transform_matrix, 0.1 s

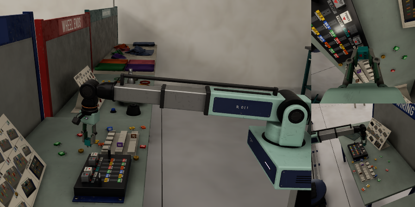R 844 -80 1010, 8 -2 -100, 94 -33 8, 27. Base. Camera 556 1092 1578, 0 -95 -32, -100 -1 2
matrix: 0.331 0.940 0.080 0.844 0.944 -0.330 -0.022 -0.080 0.006 0.083 -0.997 1.010; gripper: 0.027
base: 0.000 0.000 0.000

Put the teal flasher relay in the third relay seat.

matrix: 0.021 1.000 0.017 0.834 1.000 -0.021 -0.012 -0.031 -0.011 0.017 -1.000 0.961; gripper: 0.015
